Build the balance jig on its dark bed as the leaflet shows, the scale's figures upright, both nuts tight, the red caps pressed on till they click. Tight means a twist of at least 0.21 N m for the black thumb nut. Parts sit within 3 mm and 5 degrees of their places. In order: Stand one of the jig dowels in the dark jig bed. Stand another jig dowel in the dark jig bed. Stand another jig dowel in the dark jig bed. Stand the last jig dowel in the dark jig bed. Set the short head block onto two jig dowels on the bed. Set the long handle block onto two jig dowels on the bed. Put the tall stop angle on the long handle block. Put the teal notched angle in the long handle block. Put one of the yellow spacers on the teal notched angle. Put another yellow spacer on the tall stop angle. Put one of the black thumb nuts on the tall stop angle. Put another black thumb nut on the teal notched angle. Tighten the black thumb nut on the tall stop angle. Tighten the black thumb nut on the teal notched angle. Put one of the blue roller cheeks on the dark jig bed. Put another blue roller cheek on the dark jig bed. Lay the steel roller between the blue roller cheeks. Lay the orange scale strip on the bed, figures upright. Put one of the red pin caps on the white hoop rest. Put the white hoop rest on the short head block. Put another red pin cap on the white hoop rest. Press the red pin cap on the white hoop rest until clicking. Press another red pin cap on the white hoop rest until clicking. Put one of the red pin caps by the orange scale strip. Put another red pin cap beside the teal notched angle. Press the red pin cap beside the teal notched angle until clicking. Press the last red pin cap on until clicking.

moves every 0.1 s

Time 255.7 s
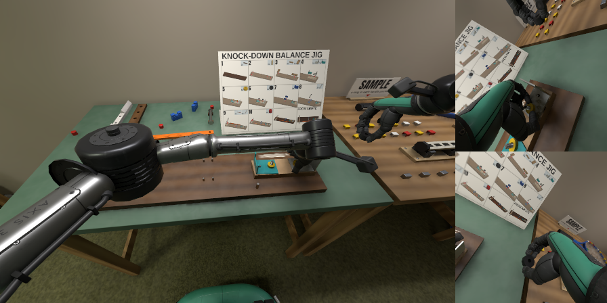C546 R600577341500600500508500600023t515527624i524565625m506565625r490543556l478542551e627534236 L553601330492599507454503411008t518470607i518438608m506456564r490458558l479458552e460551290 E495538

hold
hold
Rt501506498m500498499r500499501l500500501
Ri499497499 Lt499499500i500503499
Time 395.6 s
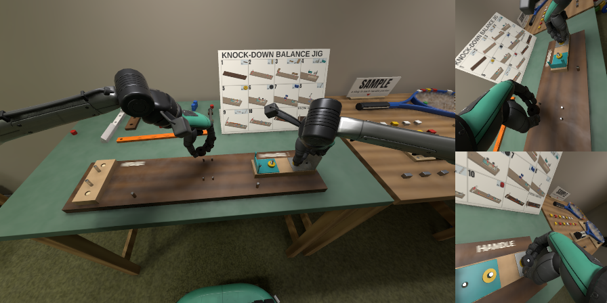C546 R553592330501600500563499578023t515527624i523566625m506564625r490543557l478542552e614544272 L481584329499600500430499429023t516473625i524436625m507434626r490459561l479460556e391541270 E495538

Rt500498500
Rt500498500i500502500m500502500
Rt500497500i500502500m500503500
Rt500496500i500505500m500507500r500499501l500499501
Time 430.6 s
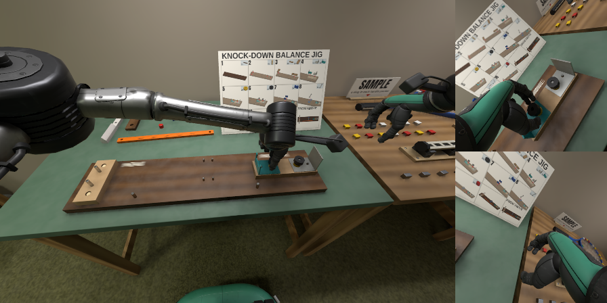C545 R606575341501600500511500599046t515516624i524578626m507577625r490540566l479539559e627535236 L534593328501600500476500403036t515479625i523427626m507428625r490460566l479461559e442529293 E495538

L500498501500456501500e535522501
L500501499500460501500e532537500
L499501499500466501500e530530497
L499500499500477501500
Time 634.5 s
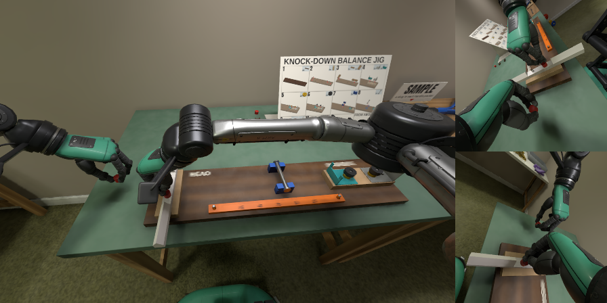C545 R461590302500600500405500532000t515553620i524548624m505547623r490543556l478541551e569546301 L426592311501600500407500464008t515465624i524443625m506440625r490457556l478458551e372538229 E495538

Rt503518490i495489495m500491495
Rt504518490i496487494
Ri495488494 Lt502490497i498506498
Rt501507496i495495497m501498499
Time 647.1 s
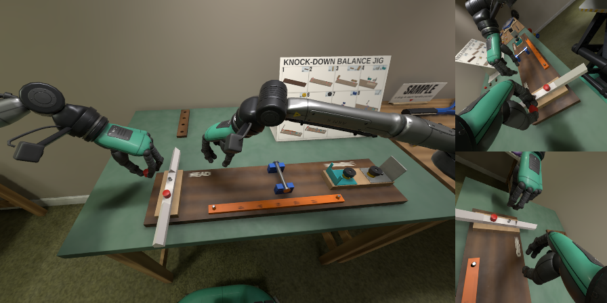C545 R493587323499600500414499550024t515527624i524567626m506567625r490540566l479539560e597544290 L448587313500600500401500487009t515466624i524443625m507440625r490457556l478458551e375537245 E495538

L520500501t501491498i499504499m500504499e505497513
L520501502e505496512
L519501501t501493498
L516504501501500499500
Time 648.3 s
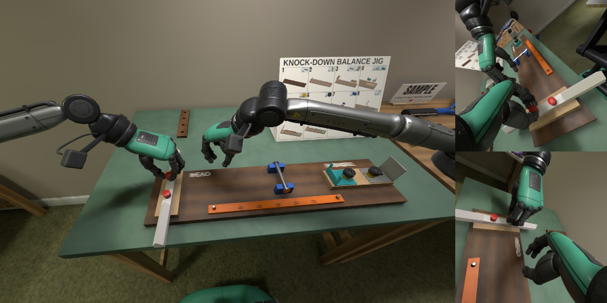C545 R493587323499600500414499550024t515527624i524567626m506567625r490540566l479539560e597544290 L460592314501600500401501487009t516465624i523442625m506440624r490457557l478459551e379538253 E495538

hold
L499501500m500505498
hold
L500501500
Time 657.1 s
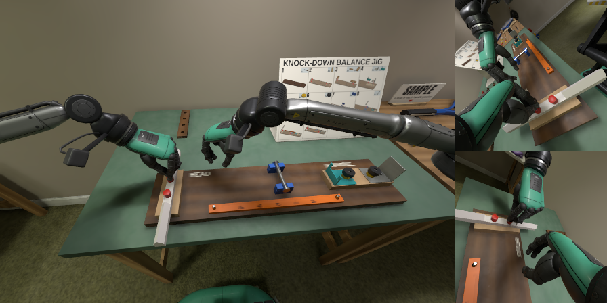C545 R493587323499600500414499550024t515527624i524567626m506567625r490540566l479539560e597544290 L459592315500600501401500487000t517449621i524446627m507454622r490457556l478458551e379539254 E495538

Li495520491
Li495519492
Li494517492
hold
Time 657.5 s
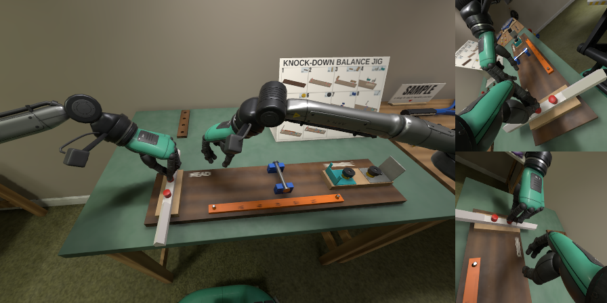C545 R493587323499600500414499550024t515527624i524567626m506567625r490540566l479539560e597544290 L459592315500600501401500487000t518449621i526448626m507454622r490457556l478458551e379539254 E495538

Li493518492
L499511501i498521491
L499509501
L499505501
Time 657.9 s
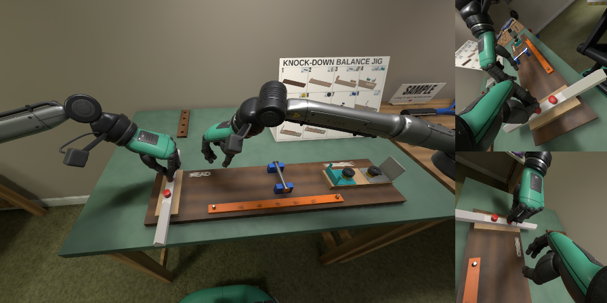C545 R493587323499600500414499550024t515527624i524567626m506567625r490540566l479539560e597544290 L459592315500600501401500487000t518449621i526448626m507454622r490457556l478458551e379539254 E495538

L500502501i493515493
L500499501e500495501
L500496500
L500494500
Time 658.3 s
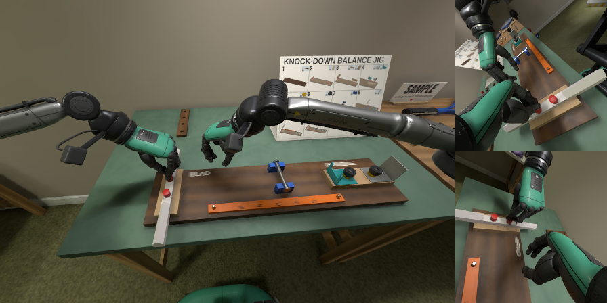C545 R493586323499600500414499550024t515527624i524567626m506567625r490540566l479539560e597544289 L459591314500600500401500487000t518449621i528451625m507454622r490457556l478458551e379537253 E495538

L500494500
hold
hold
hold
Lt501481489
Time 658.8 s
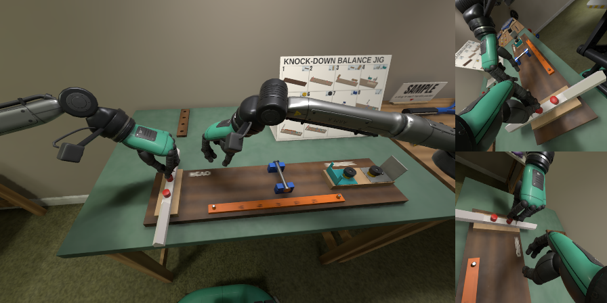C545 R493586323499600500414499550024t515527624i524567626m506567625r490540566l479539560e597544289 L459589315500600500401500487000t518449621i528451625m507454622r490457556l478458551e379536253 E495538

Lt500490494i494506496m499502498r500501502l500501501
Lt498509501i496494500m499489502r500501504l501502505
Lt497521503i497487501m500481503r500504507l500501506
Lt498523504i499487500r500502508l501502507
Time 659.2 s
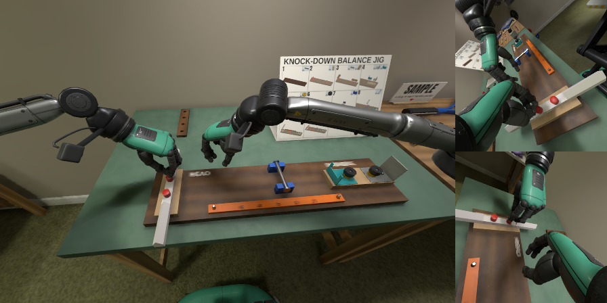C545 R493586323499600500414499550024t515527624i524567626m506567625r490540566l479539560e597544289 L459589315500600500401500487000t517452620i525444626m506448622r490459560l479460555e379536253 E495538

Lt498521504m500486503
Li499494499m500494501
Li499498500l500500501
Lr500500501
hold
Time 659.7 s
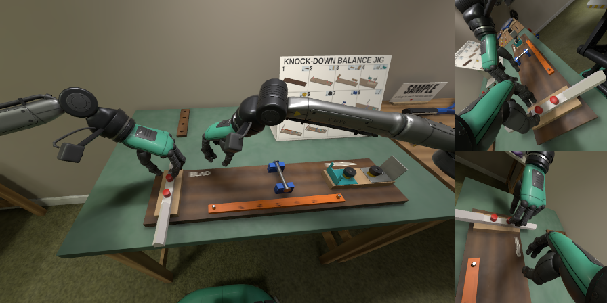C545 R493586323499600500414499550024t515527624i524567626m506567625r490540566l479539560e597544289 L459590315500600500401500487025t515473624i524434626m506433625r490460566l479461559e379536253 E495538

hold
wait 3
L501501498
L501502497500499500500
L500505498
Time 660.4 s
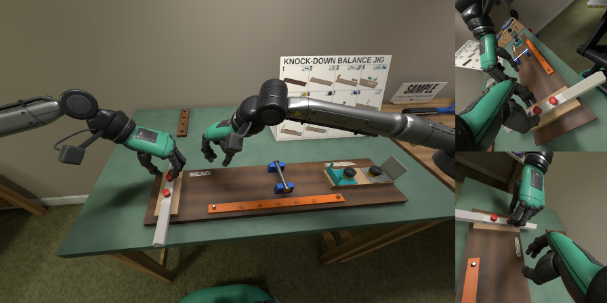C545 R493586323499600500414499550024t515527624i524567626m506567625r490540566l479539560e597544289 L460590314500600500401500487025t515473624i524434626m506433625r490460566l479461559e379537253 E495538

L500507499
L500509500
L500508500
L500506500
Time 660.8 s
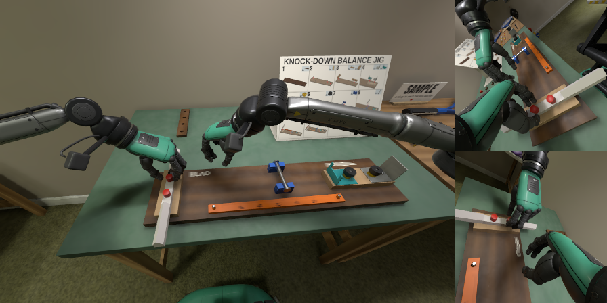C545 R493586323499600500414499550024t515527624i524567626m506567625r490540566l479539560e597544289 L459593314500600500401500486025t515473624i524434626m506433625r490460566l479461559e379538253 E495538

L500504499
hold
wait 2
Lt500495500i500505500m500505500
hold
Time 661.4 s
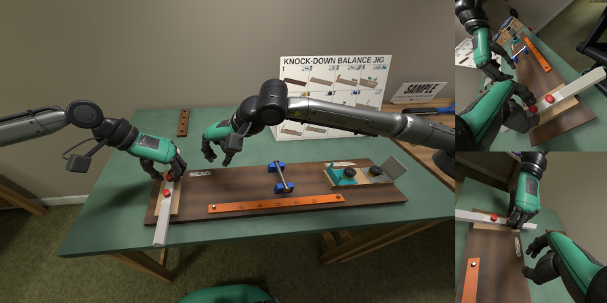C545 R493586323499600500414499550024t515527624i524567626m506567625r490540566l479539560e597544289 L459595314500600500401500486023t515473624i524434626m506434625r490460566l479461559e379538253 E495538

Li500506500m500505500
Lt500496500i500505500m500505500
Lt500497500m500502500
Lt500496500m500500499
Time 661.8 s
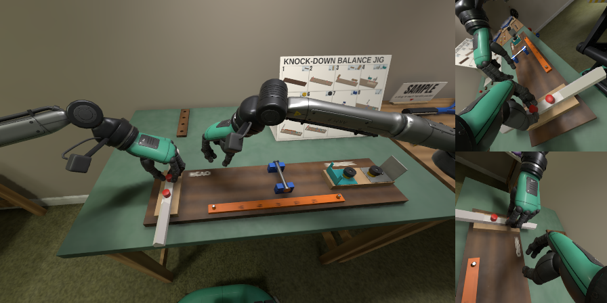C545 R493586323499600500414499550024t515527624i524567626m506567625r490540566l479539560e597544289 L459594314500600500401500486012t515467624i524441626m506439626r490460566l479461559e379538253 E495538

Lt500498499i500502499m500502499
Lt500494498i499504498m500505498r500500498l500500498
Lr500500497l501500497
hold
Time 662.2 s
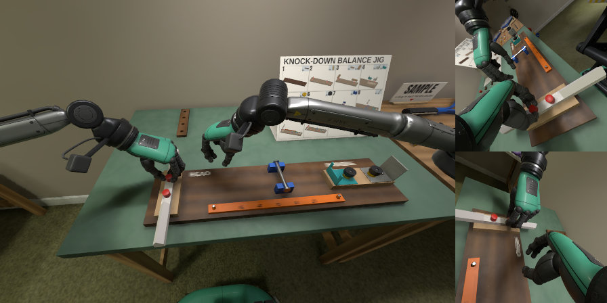C545 R493586323499600500414499550024t515527624i524567626m506567625r490540566l479539560e597544289 L459595314500600500401500486010t515466624i523441625m507440625r490460564l479461557e379538253 E495538

Lt500494498i499504499r500500497l501499497
Lr500500497
Ll500500498
Lr500500497l500500498
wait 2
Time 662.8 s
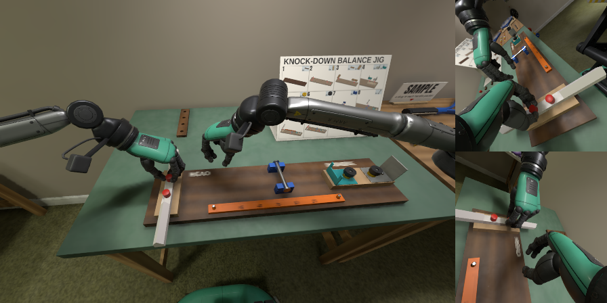C545 R493586323499600500414499550024t515527624i524567626m506567625r490540566l479539560e597544289 L459595314500600500401500486010t515466624i523441625m507440625r490460559l479460553e379538253 E495538

L500499500r500499498l500499498
L500498500
L499497500
L500496500i500504499r499499499l500499499
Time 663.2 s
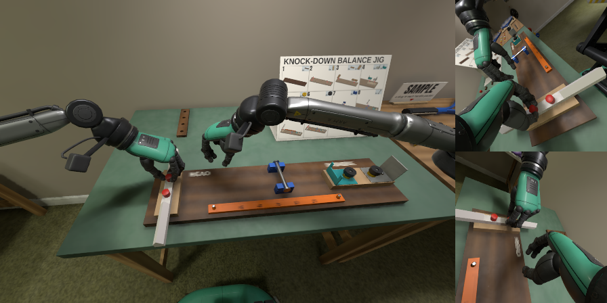C545 R493586323499600500414499550024t515527624i524567626m506567625r490540566l479539560e597544289 L459594314500600500401500486010t515466624i523442625m507440625r490459558l479459552e379538253 E495538

L500497500
hold
Lr500499499
Lt501492498i499505499m499505499
Lt501491497i499505498m499505498r500499499
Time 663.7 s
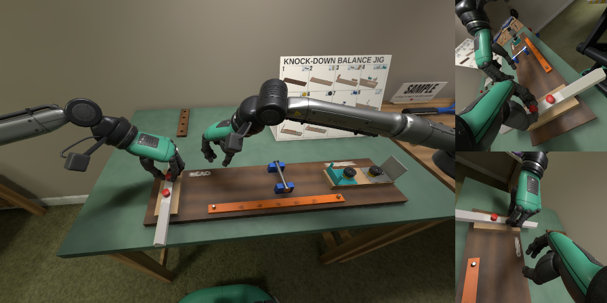C545 R493586323499600500414499550024t515527624i524567626m506567625r490540566l479539560e597544289 L459594314500600500401500486010t515466624i524442626m507440625r490458557l478458551e379538253 E495538

L500500500r500499499
L500501500t501490497i499506498m500506498
L500502500m500505498
L500503500t500493498i499504499m500503499
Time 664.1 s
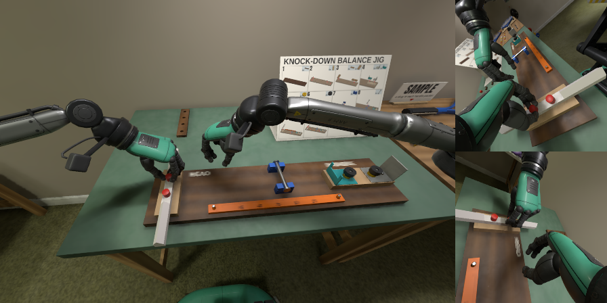C545 R493586323499600500414499550024t515527624i524567626m506567625r490540566l479539560e597544289 L459594314500600500401500486009t516466624i524443625m506441625r490457556l478458551e379538253 E495538

hold
hold
Lt500494499i499503499
Lt500498500i500501500m500501500
Lt500501500i500499500m500499500
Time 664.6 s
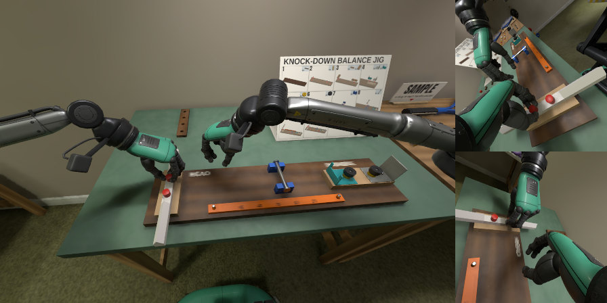C545 R493586323499600500414499550024t515527624i524567626m506567625r490540566l479539560e597544290 L460595314500600500401500486010t515467624i524442625m506440625r490457556l478458551e379538253 E495538

Lt500501500
Lt500502500i500498500m500498500
Lt500502500i500497500m500497500
Lt500505500i500492500m500494500r500501501l500501501
Li500491500m500493500r500501502l501502503
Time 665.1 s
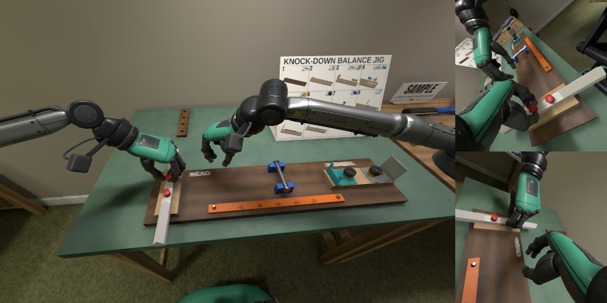C545 R493586323499600500414499550024t515527624i524567626m506567625r490540566l479539560e597544289 L459595314500600500401500486016t515469624i524439625m506438625r490457556l478459551e379538253 E495538

Li500494500m500493500r500502506l500502506
Li500498500m500498500r500501504l500500504
Lt500501500r500503504l500500502
Lr500502503l500500502
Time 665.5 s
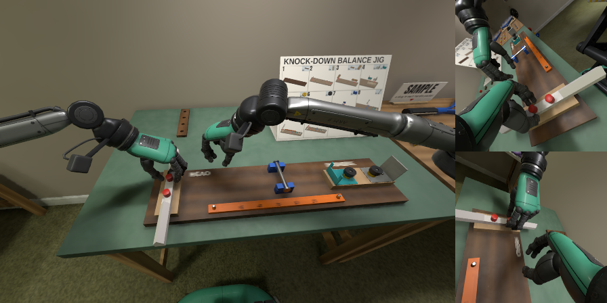C545 R493586323499600500414499550024t515527624i524567626m506567625r490540566l479539560e597544289 L459595314500600500401500486025t515472624i524433625m506432625r490460561l478460556e379538253 E495538

Lm500501500r500501503
hold
Ll500500502
Lr500499501
Lr500499501l501500501
L500499500r500499501l501500501
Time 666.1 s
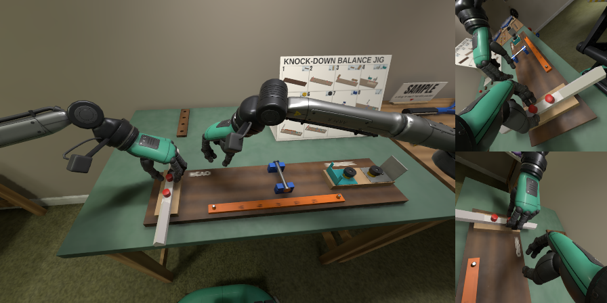C545 R493586323499600500414499550024t515527624i524567626m506567625r490540566l479539560e597544289 L459595314500600500401500486025t515473624i524433625m506433625r490460565l479460559e379538253 E495538

L500495500r500500501
L500489500
L499484499
L498482500
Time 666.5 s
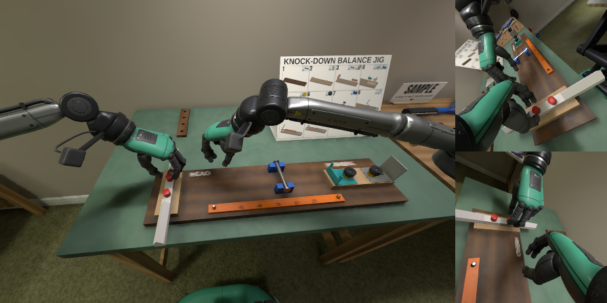C545 R493586323499600500414499550024t515527624i524567626m506567625r490540566l479539560e597544289 L459590314500600500401500486025t515473624i524433625m506433625r490460566l479461560e379537252 E495538

L494482503500498500500
L490483506500495500500t500501500m500499500
L486486507500493500500
L484488508500493500500t500502500i500499500
